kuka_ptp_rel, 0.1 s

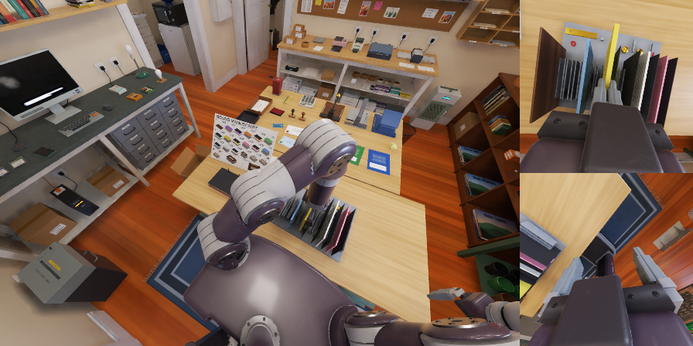R joints 50 12 16 124 0 28 -16, 256 -420 306, 1 -1 -100, -56 -83 0, 94. L joints -31 39 10 124 39 -24 -9, 440 26 217, 50 0 -87, 0 -100 1, 7. Torso joints 903. Base. Head 33 54. Camera 5 37 915, 50 32 -81, 54 -84 0

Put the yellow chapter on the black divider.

R: PTP_REL {A1 -0.06, A2 0.10, A3 -0.01, A4 -0.10, A5 -0.03, A6 0.04, A7 0.09}
L: PTP_REL {A1 0.20, A2 -2.53, A3 -3.41, A4 1.94, A5 7.42, A6 1.64, A7 -7.76}
L: GRIP(0.0)
